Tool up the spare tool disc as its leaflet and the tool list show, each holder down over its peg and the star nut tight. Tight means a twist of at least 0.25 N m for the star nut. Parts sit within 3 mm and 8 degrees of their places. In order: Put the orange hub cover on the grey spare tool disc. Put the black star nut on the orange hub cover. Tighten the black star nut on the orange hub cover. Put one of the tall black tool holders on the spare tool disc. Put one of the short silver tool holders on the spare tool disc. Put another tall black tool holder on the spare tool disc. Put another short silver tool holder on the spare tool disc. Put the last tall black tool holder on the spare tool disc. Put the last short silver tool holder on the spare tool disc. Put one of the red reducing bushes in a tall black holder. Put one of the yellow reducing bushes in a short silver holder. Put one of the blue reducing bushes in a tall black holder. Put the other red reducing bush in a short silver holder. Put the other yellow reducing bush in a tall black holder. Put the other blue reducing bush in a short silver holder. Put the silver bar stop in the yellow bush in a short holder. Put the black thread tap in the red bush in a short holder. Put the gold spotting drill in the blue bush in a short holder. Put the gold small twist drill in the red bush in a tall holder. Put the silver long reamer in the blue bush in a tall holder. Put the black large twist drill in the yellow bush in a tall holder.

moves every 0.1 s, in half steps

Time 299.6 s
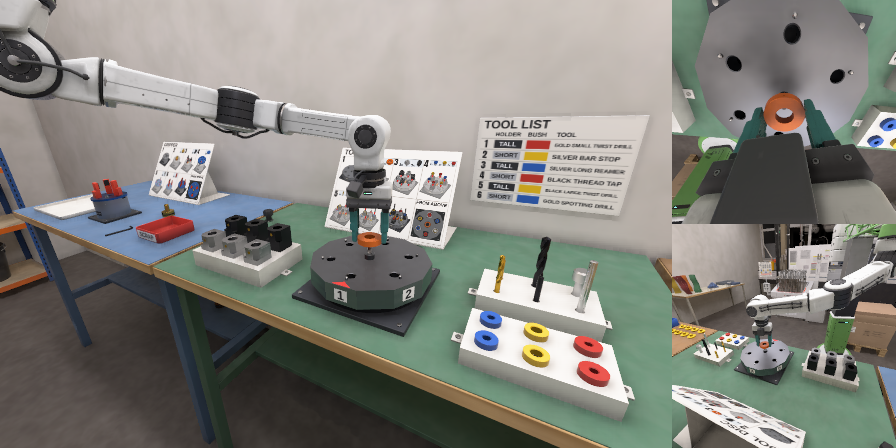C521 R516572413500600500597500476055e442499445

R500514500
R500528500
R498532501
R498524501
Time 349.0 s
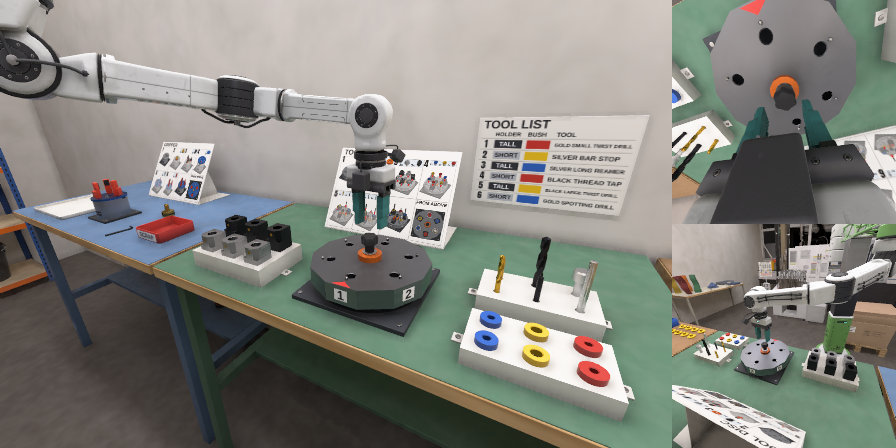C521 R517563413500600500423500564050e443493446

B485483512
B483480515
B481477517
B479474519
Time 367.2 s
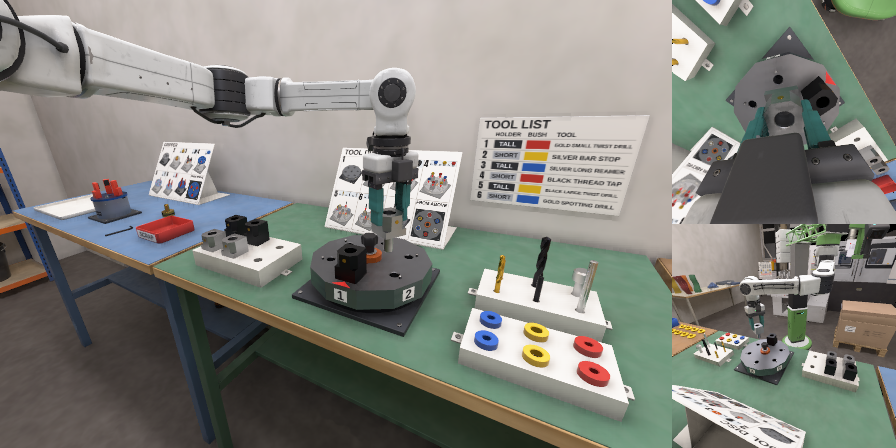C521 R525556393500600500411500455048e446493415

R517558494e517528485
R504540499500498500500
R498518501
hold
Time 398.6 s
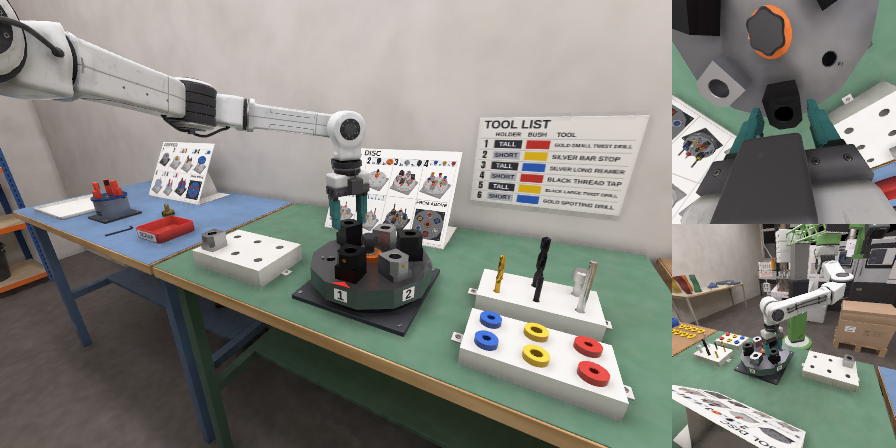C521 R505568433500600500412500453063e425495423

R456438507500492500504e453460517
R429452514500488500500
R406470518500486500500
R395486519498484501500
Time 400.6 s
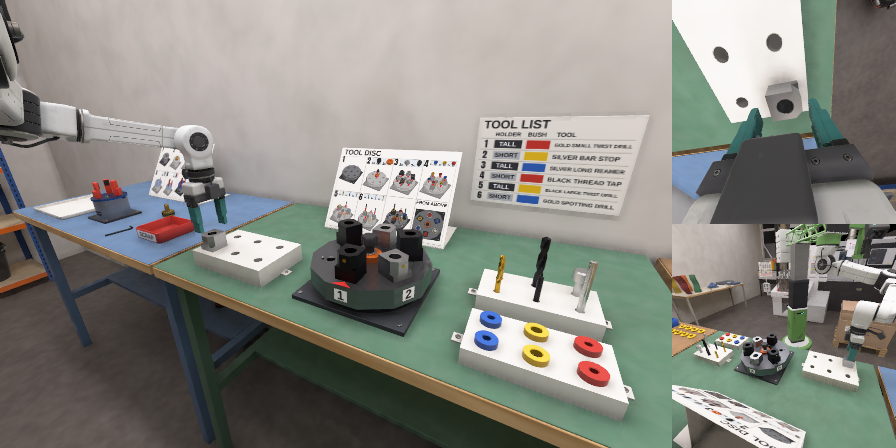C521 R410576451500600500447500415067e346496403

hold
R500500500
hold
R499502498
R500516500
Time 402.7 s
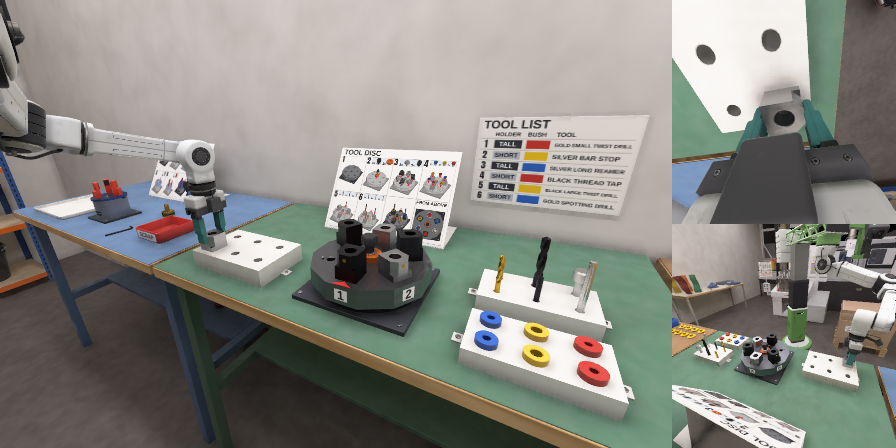C521 R410584451500600500448500414052e347501403

R500496500500500500490
R500476500500500500490
R500450500500500500490e493466504
R502430499
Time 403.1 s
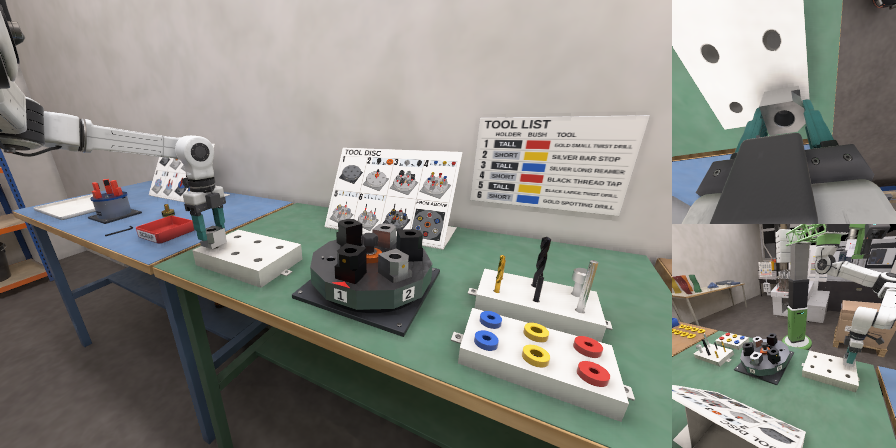C521 R410580451500600500448500414052e346498403

R503422497500502500500
R522426490500508500500
R543436483500514500500
R569452470500524500500e528472528
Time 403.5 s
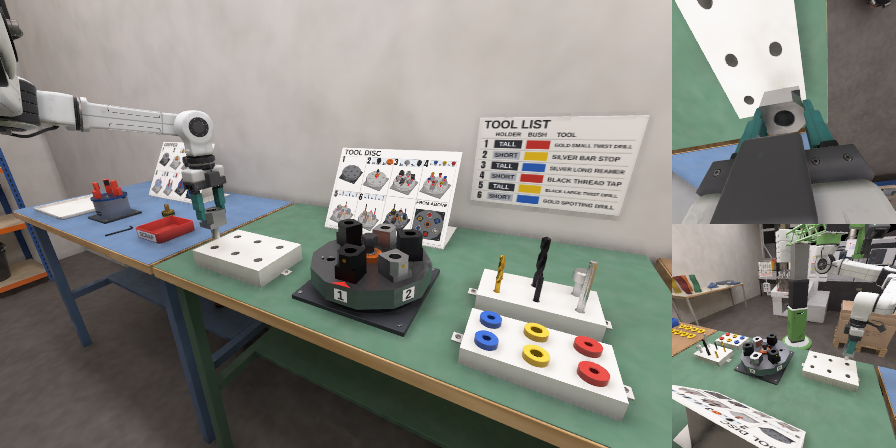C521 R414565449500600500443500418052e346490405

R583462462500530500500e540476535
R592470457500532500500e551486538
R595474459500534500500e558490539
R594478457500534500500e566494539
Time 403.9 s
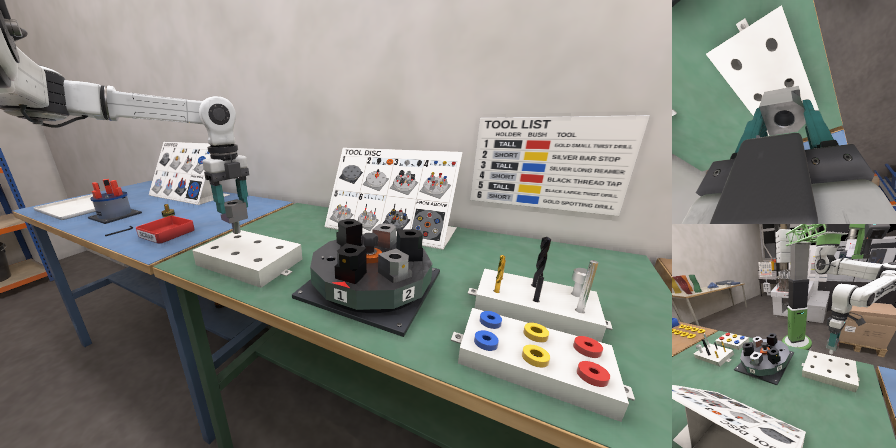C521 R433559440500600500425500433052e357487413

R594480457500534500500e567496536
R594482457499534498500e573494535
R596484456499534498500e581496533
R596486456500534500500e589496531
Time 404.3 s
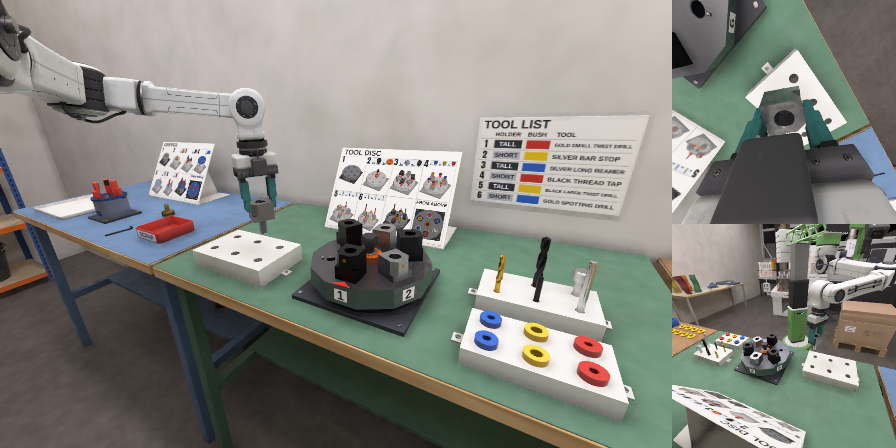C521 R454556431500600500411500455052e373486421

R596490456500534500500e590496526
R594492457500534500500e592498521
R594494457499534498500e593504515
R594500457499534498500e598504510
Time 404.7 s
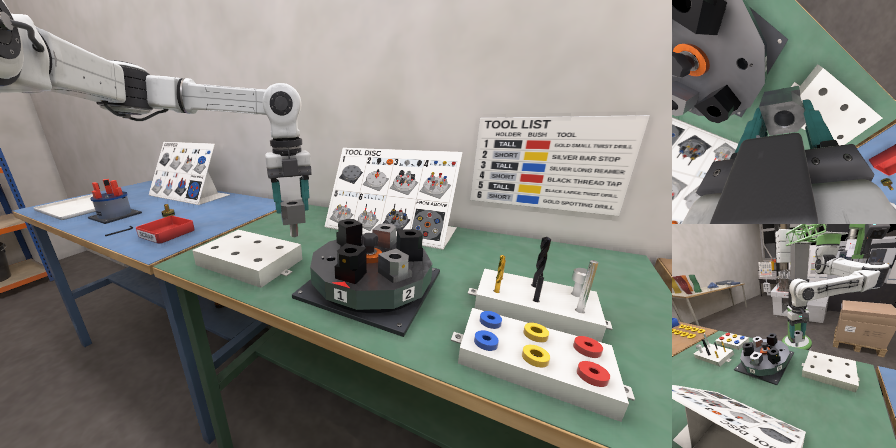C521 R475556422500600500402500479052e393487425

R592510457502532499500e594508504
R579524463502528499500e584516499
R561534472500522500500e567518495
R533534485499512498500e536520495
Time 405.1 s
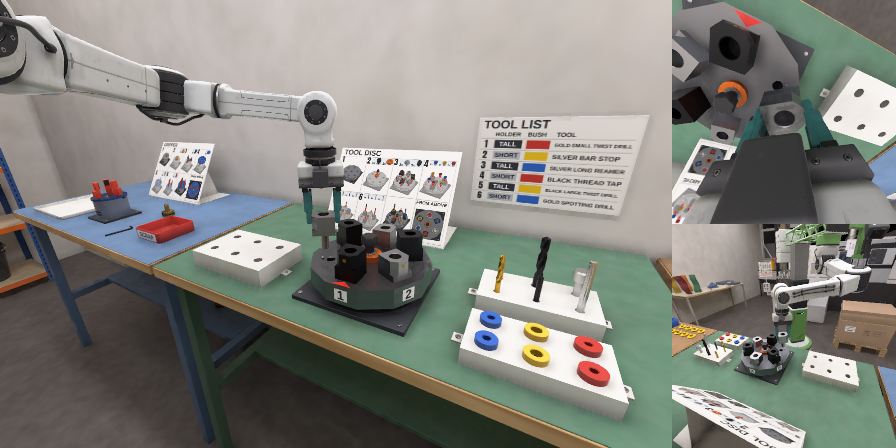C521 R492562414499600500400499500052e411490425

R513528495499504498500e515516496
R500514500
hold
hold
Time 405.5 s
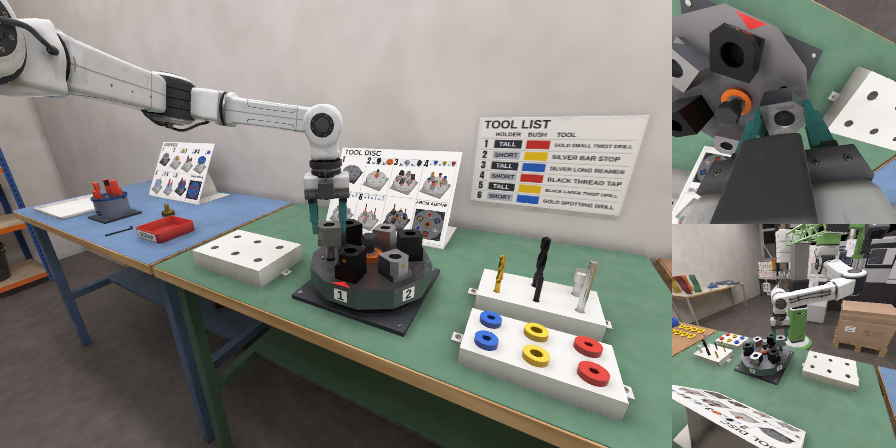C521 R494566413500600500400500502052e413492425

hold
R500504500
R500514500
R499524498500502500500
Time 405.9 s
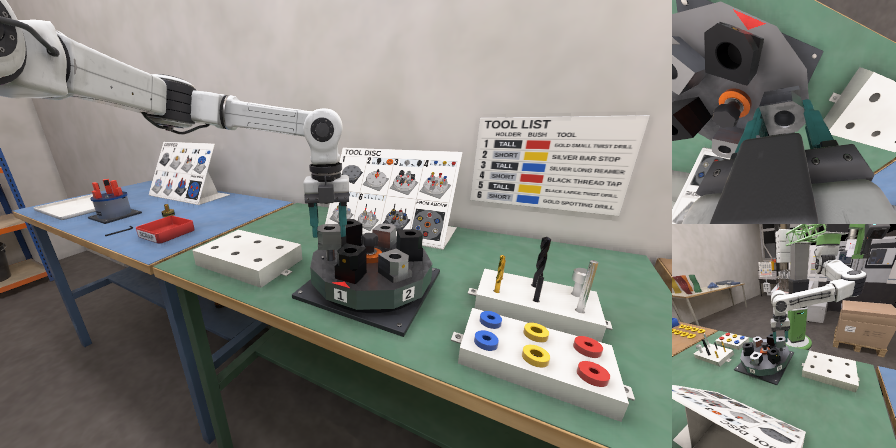C521 R494569413500600500400500502052e413494425

R500528500
R500530500
R500528500
R499520498
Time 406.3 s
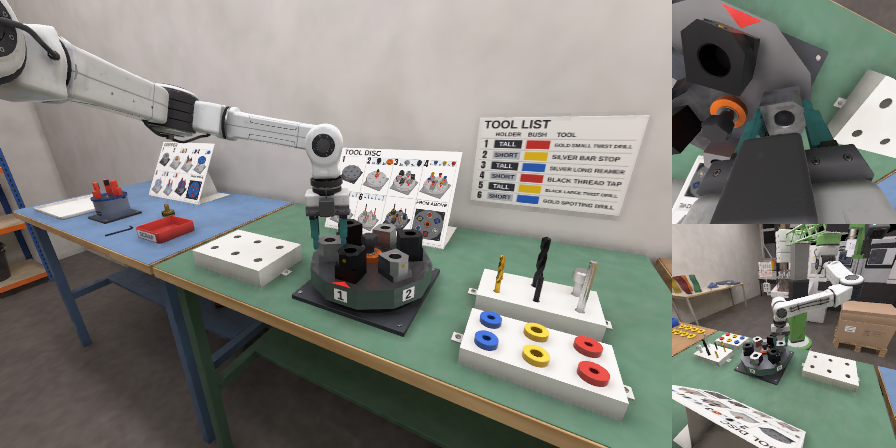C521 R494576413500600500400500503052e414498424

R500516500500500500515
hold
R500506500
hold
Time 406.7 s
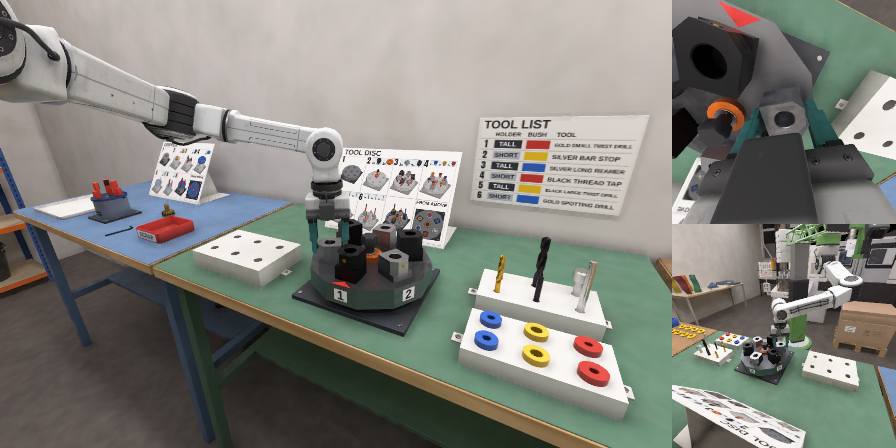C521 R494578413500600500400500503064e414499423

hold
hold
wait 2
R500478500
R500458500e498472507
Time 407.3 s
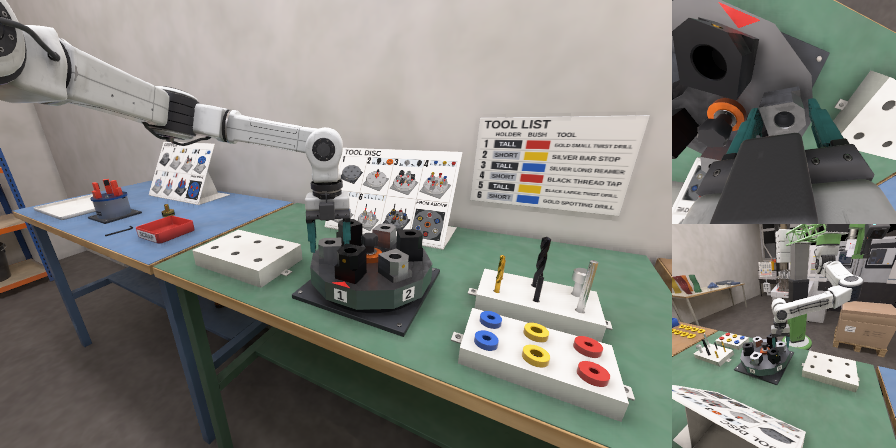C521 R494576413500600500400500503067e414499423

R500442500e498462509
R499438498e496464507
R499448498e495472505
R500464500
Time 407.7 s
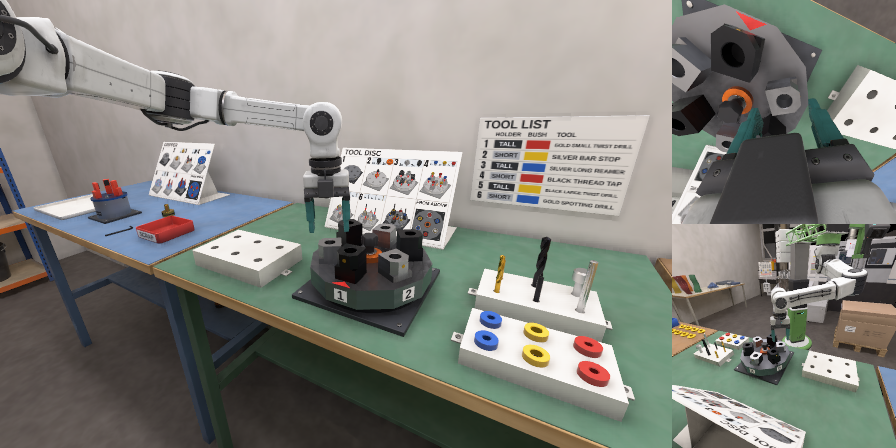C521 R494565413501600500400501503067e413491425

R500482500
hold
hold
hold
B499499500
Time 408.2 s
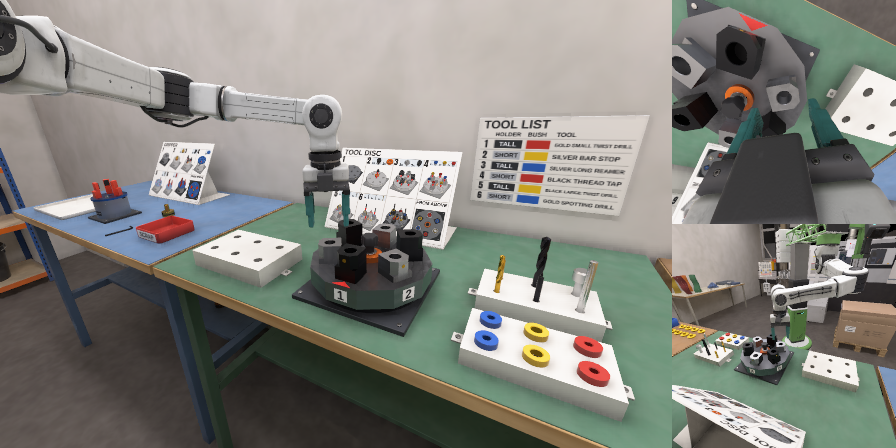C521 R494562413500600500400500503067e413490425

B497496501
B494491501
B490487502
B487484503
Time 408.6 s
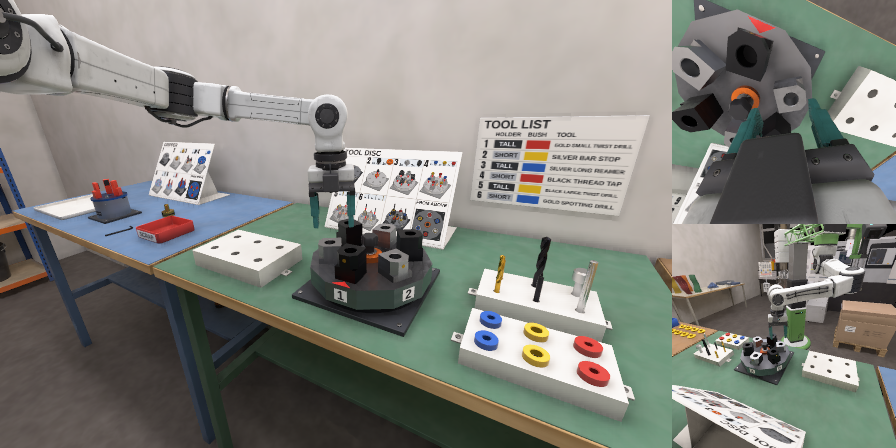C521 R497562411500600500400500503067e416490423

B484480503
B481476503
B479472503
B476469504
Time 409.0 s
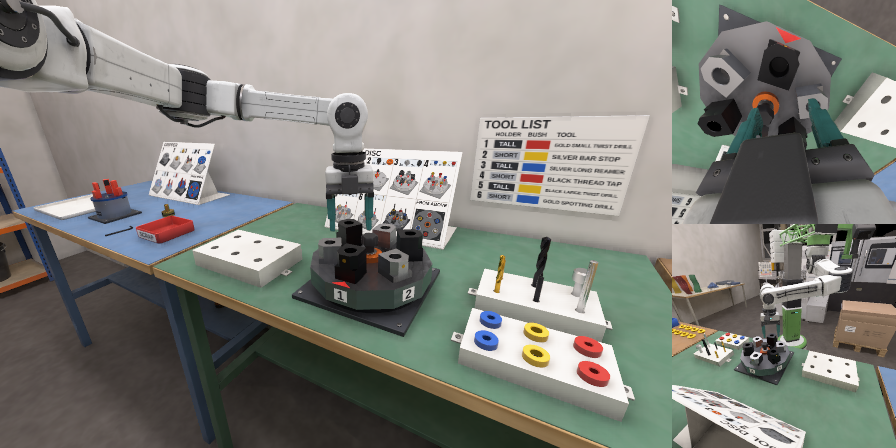C521 R507562406500600500400500502067e426490416

B474466505
B472464505
B471462505
B470460506
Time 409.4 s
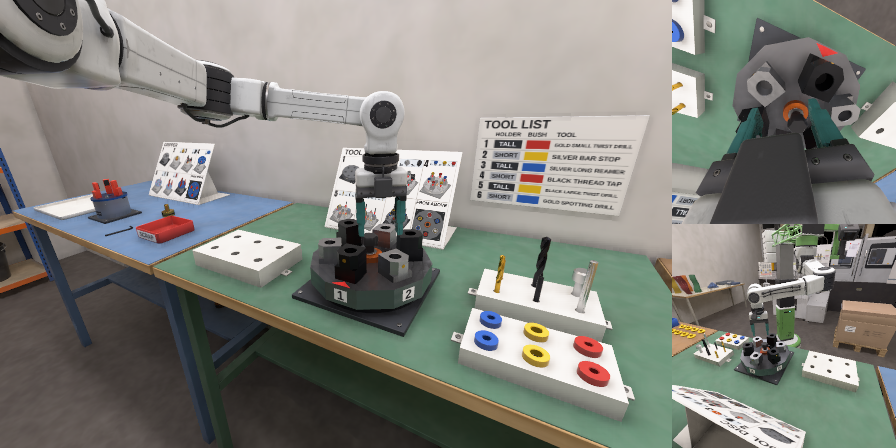C521 R523562397500600500400500500067e441490407

B469460506
B469460505
B469459505
B469459506
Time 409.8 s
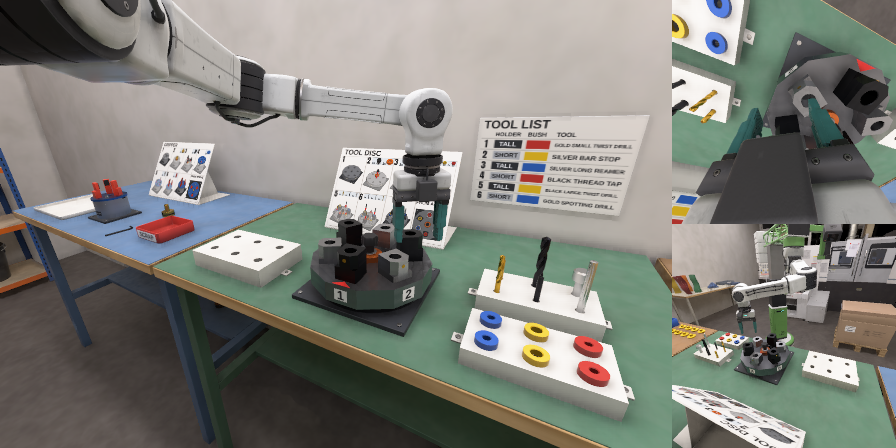C521 R540562388500600500400500498067e459490396

B470461506
B471463505
B472464505
B474466505
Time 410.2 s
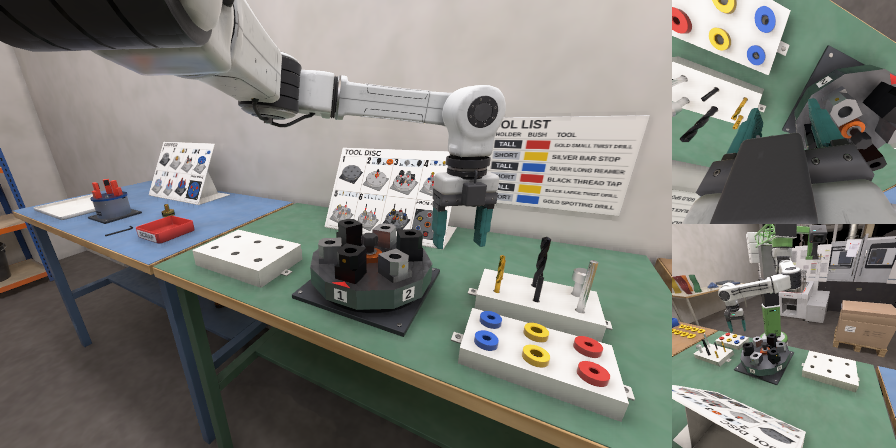C521 R557562380500600500400500497067e475490387

B477469504
B479473504
B481476503
B484479502
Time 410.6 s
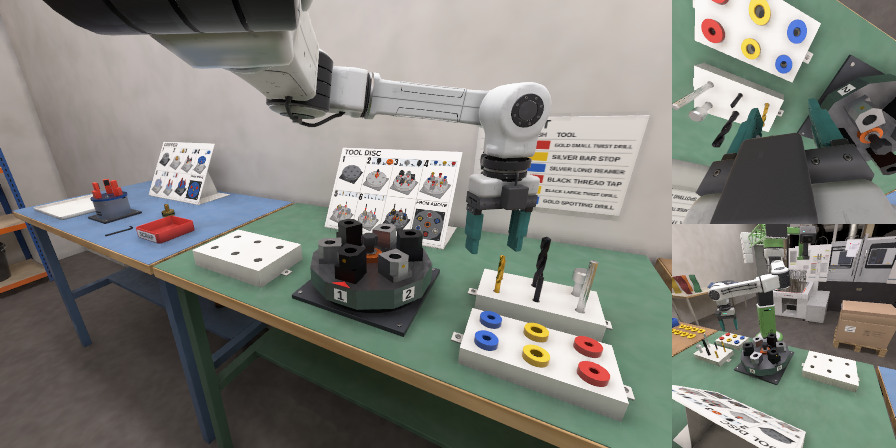C521 R569562374500600500400500495067e488490380

B488483502
B491488502
B494493501
B497496501
